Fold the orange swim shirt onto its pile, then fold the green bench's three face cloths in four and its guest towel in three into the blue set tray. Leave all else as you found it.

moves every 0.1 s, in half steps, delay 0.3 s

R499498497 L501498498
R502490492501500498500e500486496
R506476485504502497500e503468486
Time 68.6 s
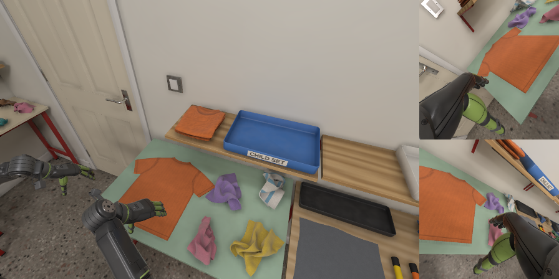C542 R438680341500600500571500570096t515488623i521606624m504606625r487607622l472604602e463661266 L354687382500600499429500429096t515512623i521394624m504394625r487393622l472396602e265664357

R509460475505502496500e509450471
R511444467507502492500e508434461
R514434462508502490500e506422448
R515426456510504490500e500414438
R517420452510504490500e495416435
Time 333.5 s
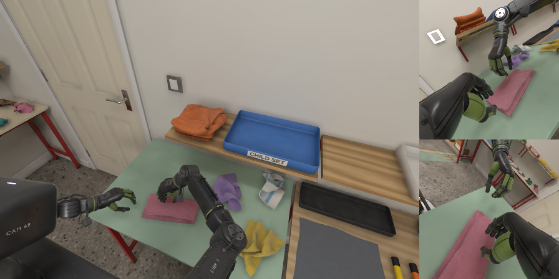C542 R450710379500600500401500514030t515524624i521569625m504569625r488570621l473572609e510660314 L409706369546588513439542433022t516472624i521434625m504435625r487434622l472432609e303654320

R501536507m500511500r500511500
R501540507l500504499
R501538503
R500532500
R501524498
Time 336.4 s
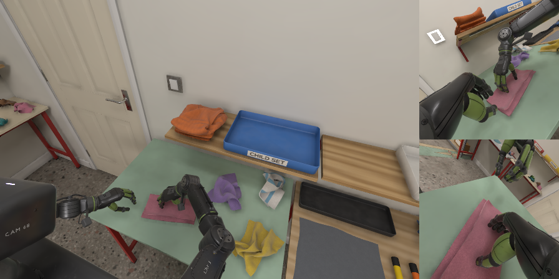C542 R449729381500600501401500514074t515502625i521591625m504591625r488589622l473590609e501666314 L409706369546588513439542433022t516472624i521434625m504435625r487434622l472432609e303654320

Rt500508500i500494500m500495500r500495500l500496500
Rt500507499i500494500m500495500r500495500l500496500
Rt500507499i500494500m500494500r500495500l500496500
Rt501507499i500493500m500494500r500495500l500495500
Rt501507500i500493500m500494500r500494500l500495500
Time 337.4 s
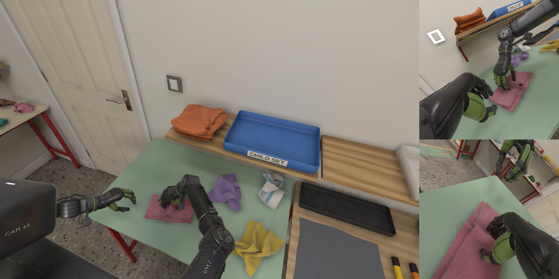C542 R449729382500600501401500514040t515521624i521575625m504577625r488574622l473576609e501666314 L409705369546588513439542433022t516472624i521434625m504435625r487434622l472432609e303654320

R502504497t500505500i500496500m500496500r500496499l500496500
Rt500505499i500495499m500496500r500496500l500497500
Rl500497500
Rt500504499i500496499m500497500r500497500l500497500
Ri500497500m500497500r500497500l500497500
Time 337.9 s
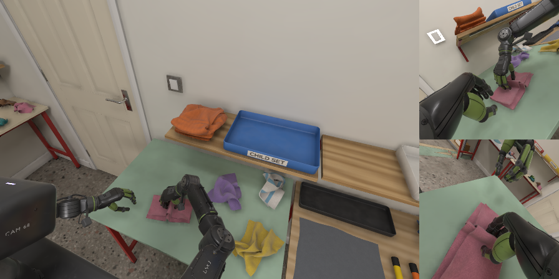C542 R449729382500600501401500514027t515527623i521569625m504570624r488568622l473569609e501666314 L409705369546588513439542433022t516472624i521434625m504435625r487434622l472432609e303654320

Rt500503500i500497500
hold
Rt501508499i500495500m500497500r500498500l500498500
Rt502516495i499491498m500495499
R505502496t502516495i499490498m500494499r500497500l500498500
Rt501514495i500490497m500494499r500497500l500497500
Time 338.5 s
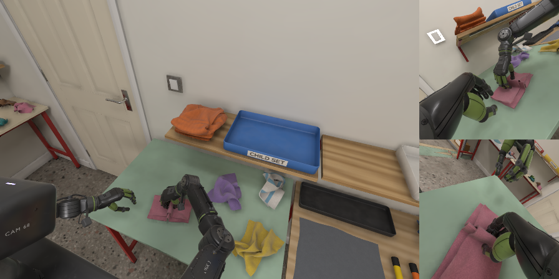C542 R449729382500600501401500514016t516533623i521563625m504565624r488563622l473564609e501666314 L409705369546588513439542433022t516472624i521434625m504435625r487434622l472432609e303654320

Rr500497500
Rt501513496i500490497m500495499r500497500l500497500
Ri499490497m500495499
R503502495t501514495m500495499r500498499l500498500
Ri499489497m500494499r500497499l500498500
Rt502515495m500494498
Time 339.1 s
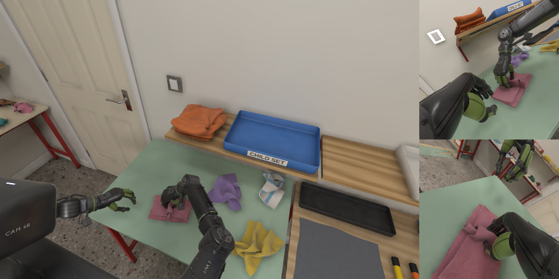C542 R449729382500600501401500514009t515537622i521561625m504561625r488559622l473560609e501666314 L409705369546588513439542433022t516472624i521434625m504435625r487434622l472432609e303654320

R504502497i500488497
Rt502516494i500488496m500494498r500498500l500499500
Ri500487496r500498500l500498500
Rt502517494m501493498r500497500
R502492497
R503482495l500499500
R505468496497502501500t502518493i499487495r500498499l500499500
R505452496499504502500m500493497
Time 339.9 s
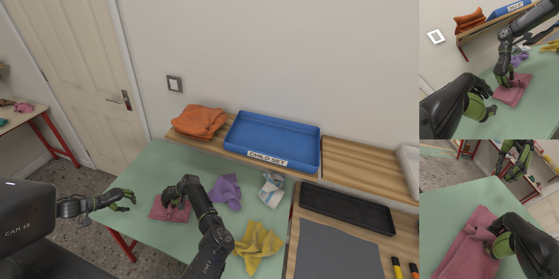C542 R449728382500600501401500514007t516537623i521560625m504559625r488555622l473556609e502666314 L409706369546588513439542433022t516472624i521434625m504435625r487434622l472432609e303654320

R502442497501504503500l500499500
R503442495501506503500
R502442497500506504500
R504442497500506504500
R504442497501508503500t502518493
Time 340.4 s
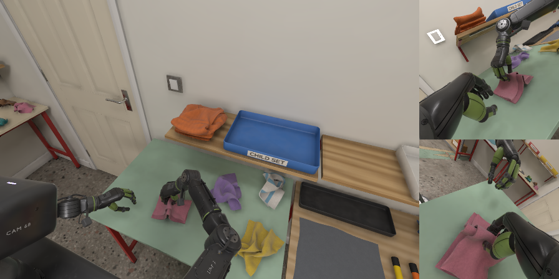C542 R450715381499600500402499518007t516537623i521560625m504559625r487554622l472555609e507663313 L409705369546588513439542433022t516472624i521434625m504435625r487434622l472432609e303654320

R505442496501508503500
R504448497501506503500e517478503
R504458497501504503500
R502472497499504502500
R501486498499502502500
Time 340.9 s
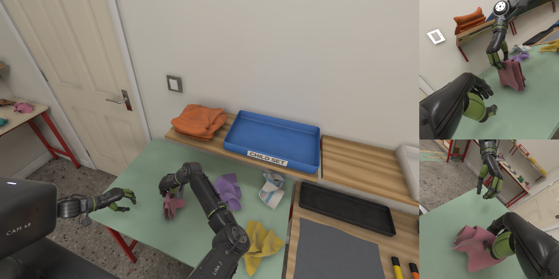C542 R451700381496600501403496524007t515537623i521560625m504559625r487554622l472555609e513658313 L409705369546588513439542433022t516472624i521434625m504435625r487434622l472432609e303654320

hold
hold
hold
hold
hold
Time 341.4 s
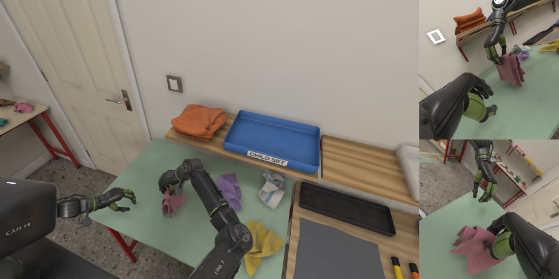C542 R451698381495600501403495525007t515537623i521560625m504559625r487554622l472555609e513657313 L409706369546588513439542433022t516472624i521434625m504435625r487434622l472432609e303654320

hold
hold
hold
hold
hold
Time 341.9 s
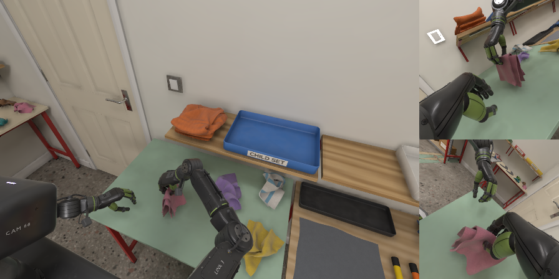C542 R451698381495600501403495525007t515537623i521560625m504559625r487554622l472555609e513657313 L409706369546588513439542433022t516472624i521434625m504435625r487434622l472432609e303654320

hold
hold
hold
hold
hold
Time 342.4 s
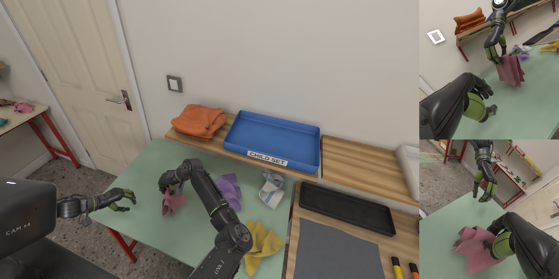C542 R451698381495600501403495525007t515537623i521560625m504559625r487554622l472555609e513657313 L409706369546588513439542433022t516472624i521434625m504435625r487434622l472432609e303654320

hold
hold
hold
hold
hold
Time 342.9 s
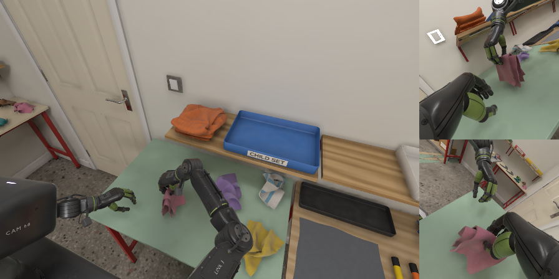C542 R451698381495600501403495525007t515537623i521560625m504559625r487554622l472555609e513657313 L409706369546588513439542433022t516472624i521434625m504435625r487434622l472432609e303654320

hold
hold
hold
hold
hold
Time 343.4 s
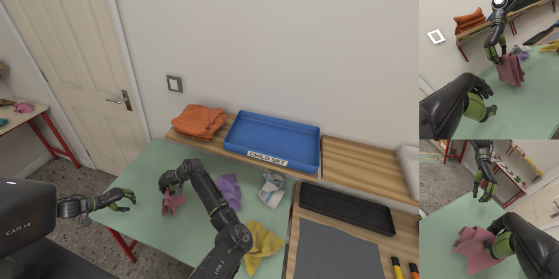C542 R451698381495600501403495525007t515537623i521560625m504559625r487554622l472555609e513657313 L409706369546588513439542433022t516472624i521434625m504435625r487434622l472432609e303654320

R507488495502506501500
R516476493503512504500
R526464490505518507500
R533454486504524509500
R538444485506530510500
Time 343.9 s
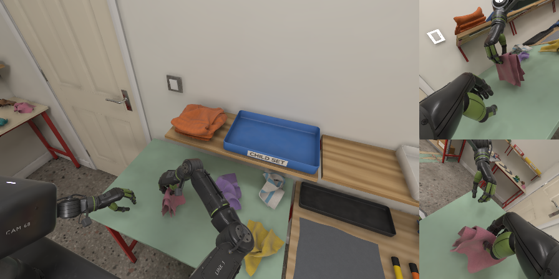C542 R453695380493600502405493530007t515537623i521560625m504559625r487554622l472555609e516657311 L409706369546588513439542433022t516472624i521434625m504435625r487434622l472432609e303654320

R541440484506532510500r500498500
R543438485506532510500
R541438484506532510500
R541438484508532511500
R543440485508532511500
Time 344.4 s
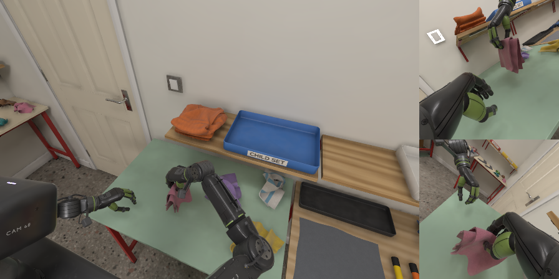C542 R462682377487599510416484552007t514537623i521560625m504559625r487554622l472555609e528655300 L409705369546588513439542433022t516472624i521434625m504435625r487434622l472432609e303654320

R545438486506534510500m500493497
R546434487507534508500
R548430488509534505500e532470467
R550428489507534504500
R551428492507532504500
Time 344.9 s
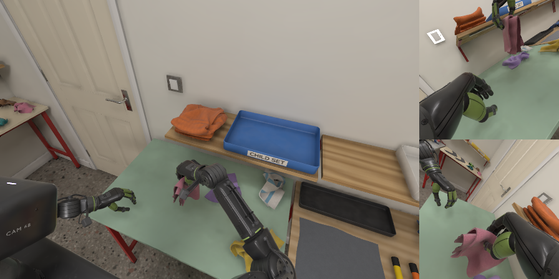C542 R475663374483596523441472575007t513537623i521560625m504559625r487554622l472555609e538651289 L409706369546588513439542433022t516472624i521434625m504435625r487434622l472432609e303654320

R551428492510532503500
R549428491510534503500
R549428491507534504500
R551430492507534504500
R549428491508534502500
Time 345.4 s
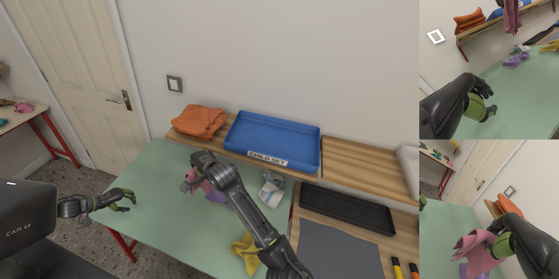C542 R488644372489593534468464587007t513538623i521559625m504559625r487555622l472555609e544643283 L409706369546588513439542433022t516472624i521434625m504435625r487434622l472432609e303654320

R549428491508534502500
R550430493508534502500
R550436505508532502500
R553442520506530501500
R555448533505528498500
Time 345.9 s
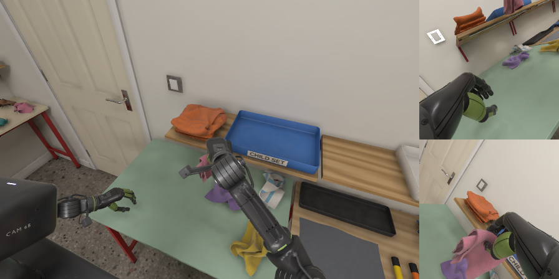C542 R502625371499590543497457590007t512538623i521559625m504559625r487555623l472555609e546635281 L409705369546588513439542433022t516472624i521434625m504435625r487434622l472432609e303654320

R554450539505526498500
R555450540505526498500
R555450540505526498500
R550454537505524498500
R544460532505522498500
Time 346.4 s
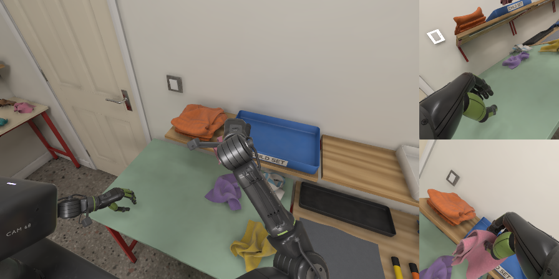C542 R516613380509589546518454587007t512538622i521559625m504559625r487555623l472555609e544628289 L409706369546588513439542433022t516472624i521434625m504435625r487434622l472432609e303654320

R535468524505518498500i499487496
R525476516504514497500
R514488508m500492497
Rt506519493i499487495l500499500
Rr500497499
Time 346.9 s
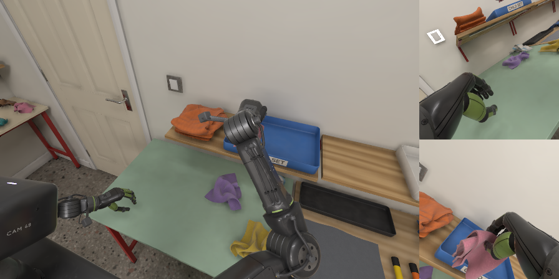C542 R528603388518587546532450581006t512537623i521558626m504559625r487555623l472555609e541623296 L409706369546588513439542433022t516472624i521434625m504435625r487434622l472432609e303654320

Rm501491497
Ri500487495
hold
Rr501497499l500499500
Ri499487495
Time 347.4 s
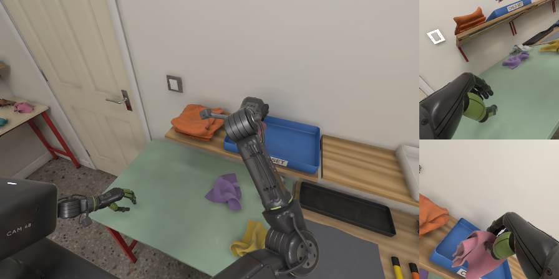C542 R528603389519587546533450580006t512537623i521558626m505559626r487554623l472554609e541622296 L409705369546588513439542433022t516472624i521434625m504435625r487434622l472432609e303654320

hold
hold
hold
hold
hold
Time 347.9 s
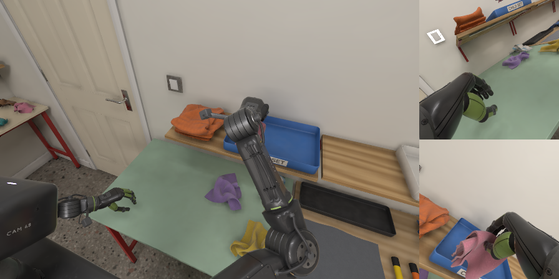C542 R528603389519587546533450580006t512537623i521558625m505559626r487554623l472553609e541622296 L409705369546588513439542433022t516472624i521434625m504435625r487434622l472432609e303654320

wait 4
R502498508502500501500e502494501
R507500520504500500500e498496503
R513502535506500501500e492504514
R513506546507498499500
R517506555510498499500
R519506561510498499500
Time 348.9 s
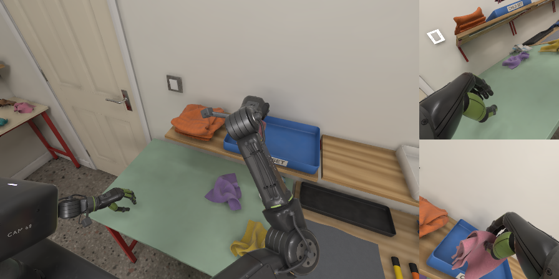C542 R530604393519586548533448579006t512537623i521558625m505559626r487554623l472553609e540622297 L409705369546588513439542433022t516472624i521434625m504435625r487434622l472432609e303654320

R520508564510500499500t505520493
R518508563510500499500
R518508563512498500500r500497499
R519508561512498500500i499486495
R520514559512498500500r500496499
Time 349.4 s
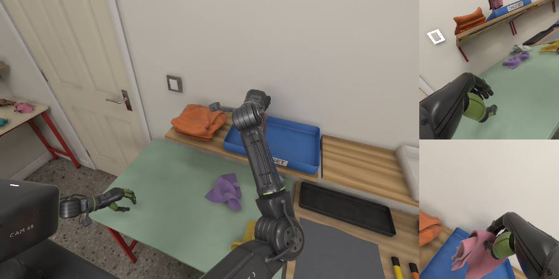C542 R535606412519581555531442575006t512537623i521558626m505559627r487554623l472553609e535624305 L409706369546588513439542433022t516472624i521434625m504435625r487434622l472432609e303654320

R521520557513498498500m500490496
R521526557513500498500
R520528555513500498500t505520492l500499500
R517526551513498498500i499485494
R519522545510498499500
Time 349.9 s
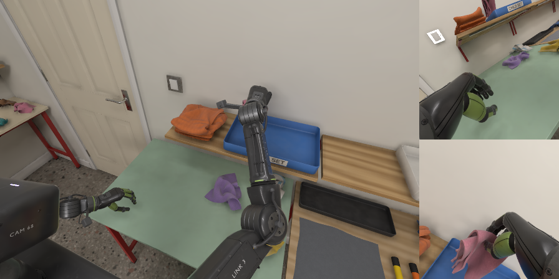C542 R540611428518576563529435570006t512537623i521558626m505559627r487554623l472553609e527625312 L409706369546588513439542433022t516472624i521434625m504435625r487434622l472432609e303654320

R513516535507500499500
R508510523507500499500
R506504510
hold
hold
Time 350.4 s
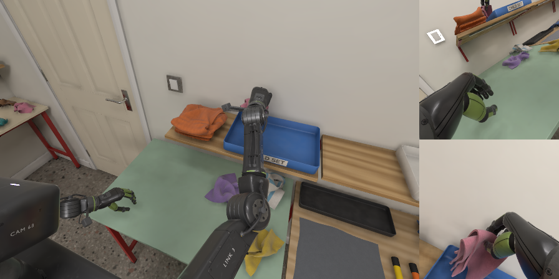C542 R544617440518571568527430566006t512538623i522558626m504559627r487554623l472552609e519624319 L409706369546588513439542433022t516472624i521434625m504435625r487434622l472432609e303654320

hold
hold
hold
R500498496
hold
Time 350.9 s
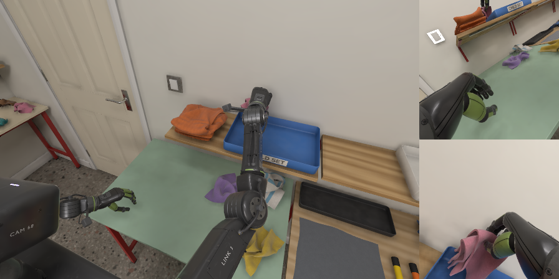C542 R545617440518570569527429565006t512538623i522558626m504559627r487554623l472552609e519624319 L409706369546588513439542433022t516472624i521434625m504435625r487434622l472432609e303654320

R501498494
hold
hold
hold
hold
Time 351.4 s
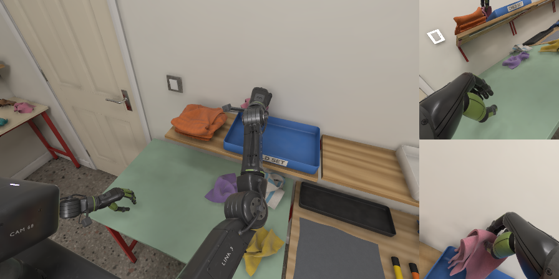C542 R545617440518570569527429565006t512538623i522558626m504559627r487554623l472552609e519624319 L409706369546588513439542433022t516472624i521434625m504435625r487434622l472432609e303654320

hold
hold
hold
hold
hold
R500504496
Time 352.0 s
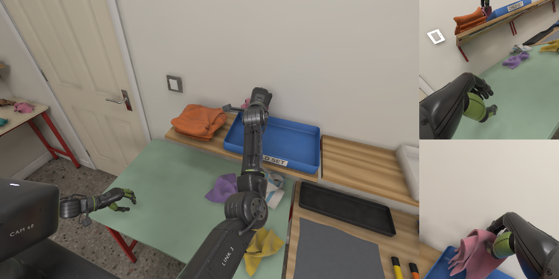C542 R545617440518570569527429565006t512538623i522558626m504559627r487554623l472552609e519624319 L409706369546588513439542433022t516472624i521434625m504435625r487434622l472432609e303654320

R500514496500500500500
R500524496498500499500e504508497
R498528495e507510495
R495528484497500501500e516520488
R492526473495500502500e520528484
R489516466494500503500
R487514461494500503500
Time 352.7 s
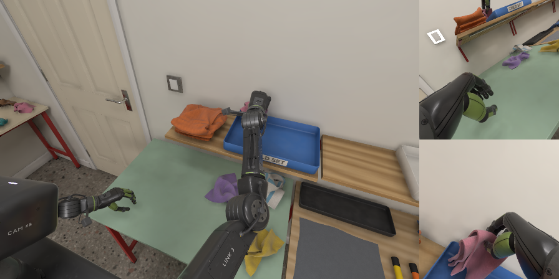C542 R544624439518572567527430567006t512538623i522558626m504559627r487554623l472552609e522628317 L409706369546588512439542433022t516472624i521434625m504435625r487434622l472432609e303654320

R487514458492500502500
R486516460491500504500
R486516463488500505500
R488518464486502504500
R487518465486502504500t505521492
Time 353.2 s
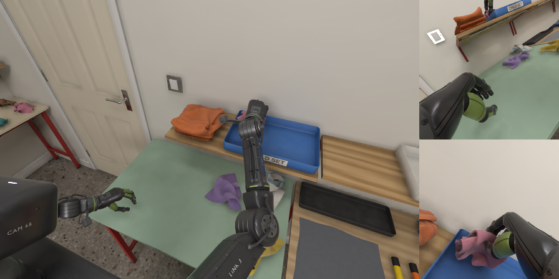C542 R540629429517576562529436571006t512537623i522558626m504559627r487553623l472552609e528635310 L409705369546588513439542433022t516472624i521434625m504435625r487434622l472432609e303654320

R487522465486500504500
R489522471486500504500
R493522476487502502500
R494518483490502501500
R496514486492500502500
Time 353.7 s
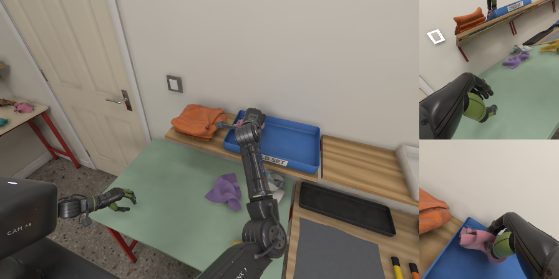C542 R536635420514584552532446578006t512537623i522558626m505559627r487553623l472552609e532637306 L409706369546588513439542433022t516472624i521434625m504435625r487434622l472432609e303654320

R498506492
hold
hold
hold
hold
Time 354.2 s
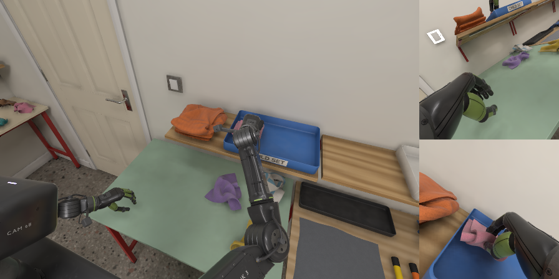C542 R535639418513587547533451581006t512536623i522557626m505558627r487553623l472552609e532638305 L409706369546588513439542433022t516472624i521434625m504435625r487434622l472432609e303654320

hold
hold
R501496498
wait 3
R502500501503502499500
R505502507506502497500
R507504516509500496500
R508504518512500495500
R510504519514500496500
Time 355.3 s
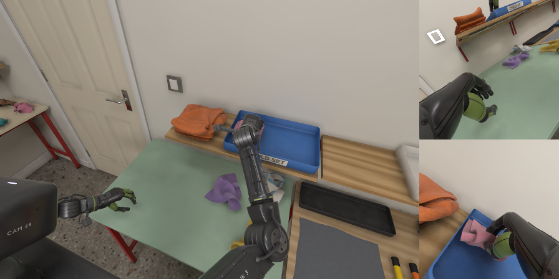C542 R536639419514587548533450580006t512536623i522557626m505558627r487553623l472552609e532638305 L409705369546588513439542433022t516472624i521434625m504435625r487434622l472432609e303654320

R511504518512500495500
R508504514509500496500
R506504510508500498500
R502500505
hold
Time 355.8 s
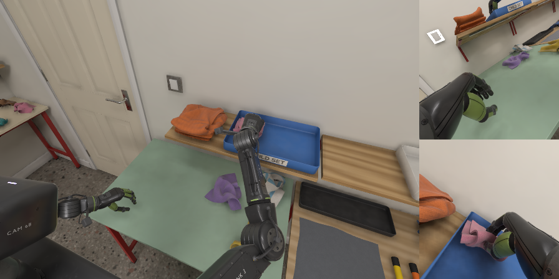C542 R538640425518580557530441575006t512537623i522558626m504558627r487553623l472552609e530641307 L409705369546588513439542433022t516472624i521434625m504435625r487434622l472432609e303654320

hold
hold
R502496497497502501500
R503494495491502504500t504512496i499494498m500498498r500504500l498507502
R500492496484500507500t503489501i500514501m499516500r500522501l497522503
R501492494480500507500t503469501i500530500m499528499r500533500l499536500
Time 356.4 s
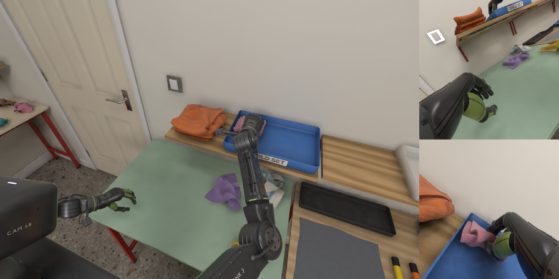C542 R539641426518580557531440574006t512537623i522558626m504559627r487553623l472552609e529641307 L409706369546588513439542433022t516472624i521434625m504435625r487434622l472432609e303654320

R499488493479500509500t502464501i499528500m500525499r501532498l502531497e494458519
R496488491479500509500i499522499m500515499l503518496
R497490489483500506500t500489499i500509499m500509499l502508497
R499492490486500504500i500504499
hold
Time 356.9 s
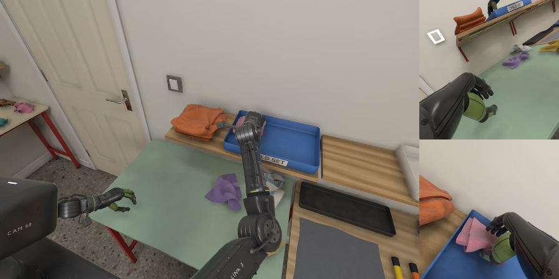C542 R538639424512590543535456583069t515503625i521588626m504587626r487590622l472590609e528633311 L409706369546588513439542433022t516472624i521434625m504435625r487434622l472432609e303654320

hold
Rt500501500
hold
R499496497499500502500
R500482496496500503500
R502466492495500502500
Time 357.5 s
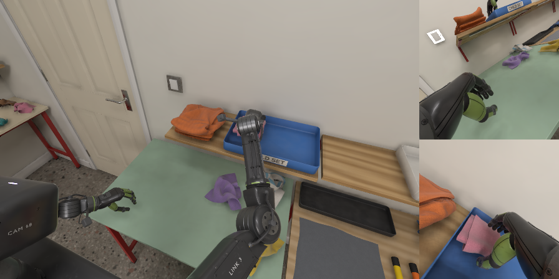C542 R538639423510592537535462585076t515501624i521592625m504592625r487592622l473593608e527630312 L409706369546588513439542433022t516472624i521434625m504435625r487434622l472432609e303654320

R502452488490500501500
R504444481486500504500
R505448466484500505500
R508458452483500502500
R512462445483500502500
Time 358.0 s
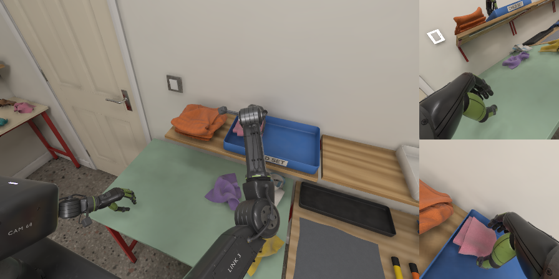C542 R538630421508595530536469588076t515501624i521592625m504592625r487592622l473593608e525622315 L409706369546588513439542433022t516472624i521434625m504435625r487434622l472432609e303654320

R510464446482500504500
R509470455485502503500
R507478467490502501500
R504488481495500502500
hold
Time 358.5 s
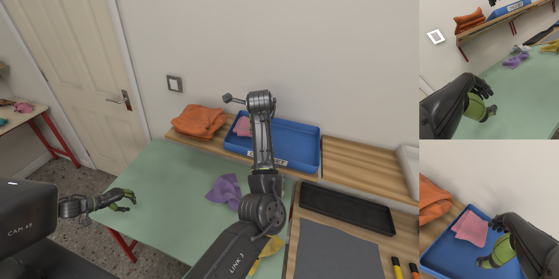C542 R540620407505599514538485591076t515502624i521592625m504592625r487592622l473593608e527615312 L409705369546588513439542433022t516472624i521434625m504435625r487434622l472432609e303654320

R499498497
R499498497
R498498495t500507500i500494500m500494500r500494500l500494501
R495500481t500513500i500488500m500488500r500488500l500488501
R491502463503498499500t500513500i500488500m500488500r500488500l500488501
R485504441t500512500i500488500m500488500r500488500
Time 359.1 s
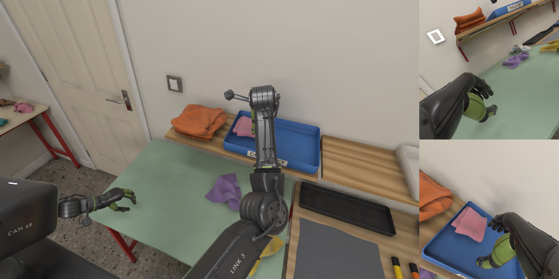C542 R540619406505599513538487592075t515502624i521592625m504592625r487592622l473592608e527614312 L409706369546588513439542433022t516472624i521434625m504435625r487434622l472432609e303654320

R479508422504498497500t500504500i500498500m500499500r500495500e551534446
R473510409504496497500i500496500m500496500r500496500l500498499e553534433 Le502502501
R470512401503496499500t500499500i500498500m500499500
R469512400504496500500t501509499i500493499m500496499
R468514402504496500500t500503500i500498500m500498500
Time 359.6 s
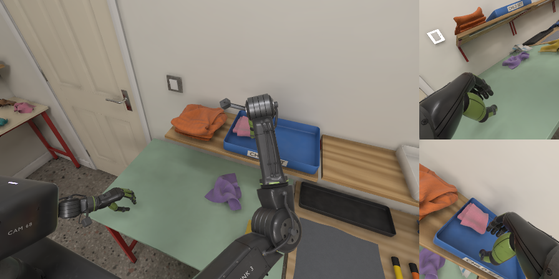C542 R536620392507599516536483592045t515517624i521578625m504578625r487576622l473579610e539622299 L409705369546588513439542433022t516472624i521434625m504435625r487434622l472432609e303654320

R472532415503496499500t500507499i500496500m500497500
R475554434503496499500t500497500i500502500m500500501
R476576452503496499500
R478590465502496501500i500502500m500501500
R480596470502496501500
